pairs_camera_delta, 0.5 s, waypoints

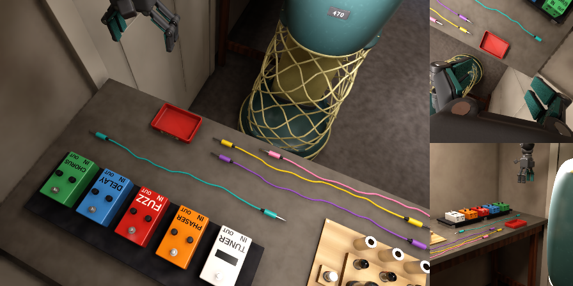R -150 -228 588, -1 45 89, -97 -22 10, 108. Camera 1575, 1 -45 -89

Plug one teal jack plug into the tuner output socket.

position x=+49 y=+81 z=+27 rotation rx=-0.5 ry=-4.8 rz=-9.3 grip=-3
